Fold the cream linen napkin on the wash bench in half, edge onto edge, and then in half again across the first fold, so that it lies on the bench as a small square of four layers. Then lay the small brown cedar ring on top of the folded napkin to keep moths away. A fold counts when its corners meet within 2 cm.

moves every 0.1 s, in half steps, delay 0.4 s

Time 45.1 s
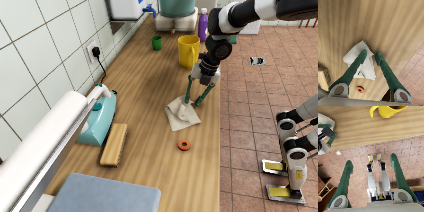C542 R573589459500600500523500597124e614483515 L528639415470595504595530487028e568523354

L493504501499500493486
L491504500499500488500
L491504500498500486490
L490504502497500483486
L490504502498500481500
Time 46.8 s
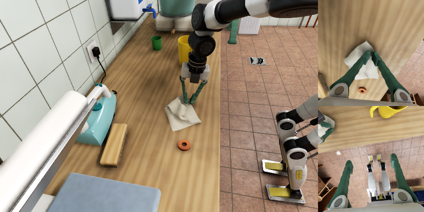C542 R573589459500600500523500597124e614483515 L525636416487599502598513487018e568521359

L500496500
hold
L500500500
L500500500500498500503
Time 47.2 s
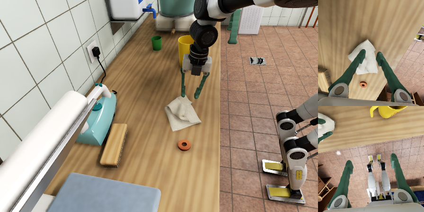C542 R573589459500600500523500597124e614483515 L526629416486599502598514487036e568517358

L501500498501488498500
L503500495503476497510
L504500491503462497500
L503500488504450495509
L504500486507442494500e500508487
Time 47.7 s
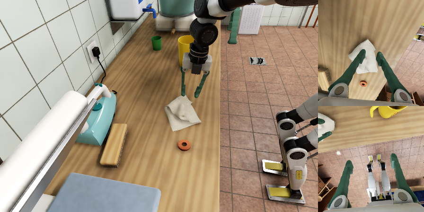C542 R573589459500600500523500597124e614483515 L526629416487599502598513489039e568518358

L504500486506438496510
L506500487504436495500
L507502485505436494510
L505502485504436495500
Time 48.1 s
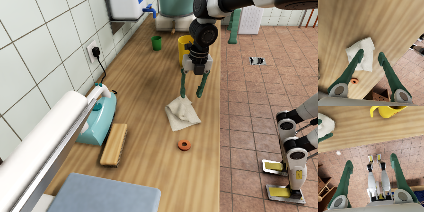C542 R573589459500600500523500597124e614483515 L527628414489599501597510521056e568520355

L505500485503436495509
L504500486503436495500
L504500486503436495509e501502494
L507500485502436496500e500494496
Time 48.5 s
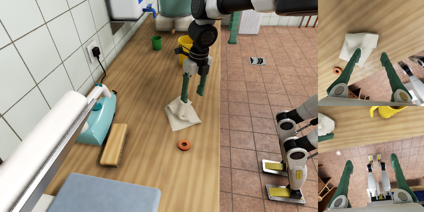C542 R573589459500600500523500597124e614483515 L528629411493600501576505564073e568523352

L506500487502436496510e502488496
L504502486500436496500e500496500
L504502486500440496506e499502497
L505508489500450496500e502502496
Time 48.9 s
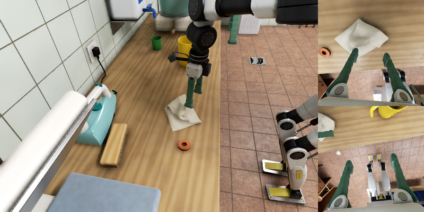C542 R573589459500600500523500597124e614483515 L529629407496600501537501593089e568524350

L502510492499464497500e501496503
L503526495498480499500e500506504
L501538498500494500500e499518502
L500534500
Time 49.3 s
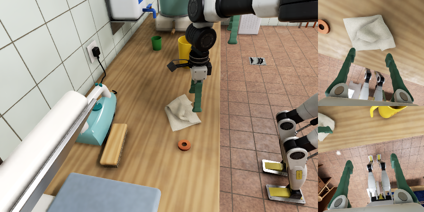C542 R573589459500600500523500597124e614483515 L530629405499600500491500600103e569524350

L500526500
L500522500
L500520500
hold
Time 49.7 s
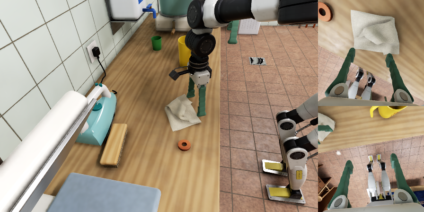C542 R573589459500600500523500597124e614483515 L531635404500600500479501598103e568527351

hold
hold
L500502500
L500504500
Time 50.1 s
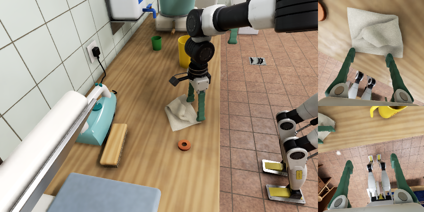C542 R573589459500600500523500597124e614483515 L530640404500600500479500598103e568529351

L502504501
L500504500
L500504500
L500506500
L502506496500500500490
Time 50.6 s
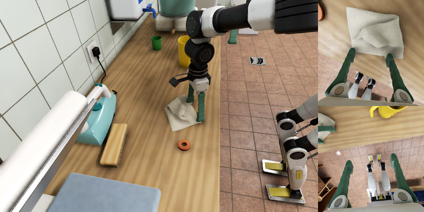C542 R573589459500600500523500597124e614483515 L530640404500600500479500598103e568529351

L502504492500500500490
L503504488498500499490
L503504484498500499490
L503506484500500500490
L503506484500500500490
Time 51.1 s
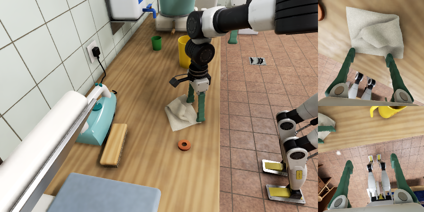C542 R573589459500600500523500597124e614483515 L531640403500600500479500598103e568529350

L503506484499500497490
L503506484499500497490
L501508487500500500490
L502508492500498500490
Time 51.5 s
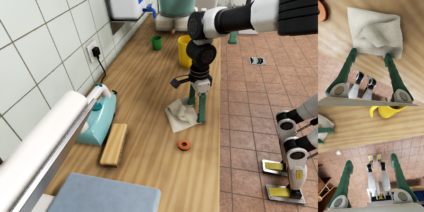C542 R573589459500600500523500597124e614483515 L531640401499600500479500598093e569529348

L502508496499498497490
L501508498499500497490
L501508498500500500490
L502508496500500500500
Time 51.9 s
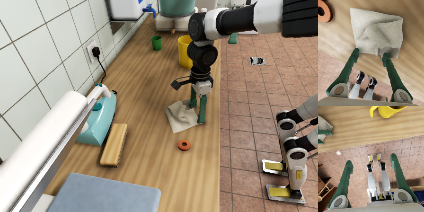C542 R573589459500600500523500597124e614483515 L532640399499600500479500598071e569529346

hold
L501508498
hold
hold
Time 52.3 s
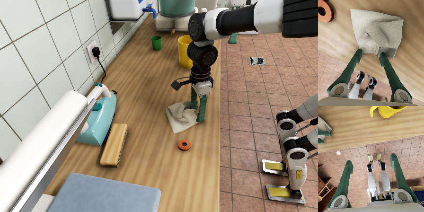C542 R573589459500600500523500597124e614483515 L532640399499600500478500598054e569529346

L501508498501500498515
L499508502
L498508508498500499527
L497508512
L497508512500500500521
